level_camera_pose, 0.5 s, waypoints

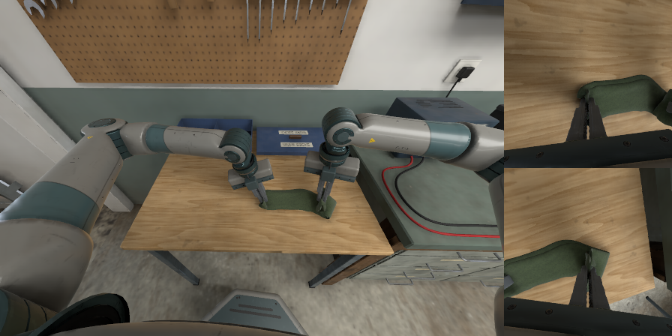R 231 468 312, 13 99 -6, 89 -14 -43, 5. L 39 514 338, 31 95 3, 95 -31 9, 5. Base. Head 6 46. Camera 530, 0 73 69, 100 0 0
R558617328513599494589486457005 L510628334531595503595469509005 B500500500 E500500

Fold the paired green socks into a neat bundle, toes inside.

R548626332515599494590484460013 L510629334532595503594468509000
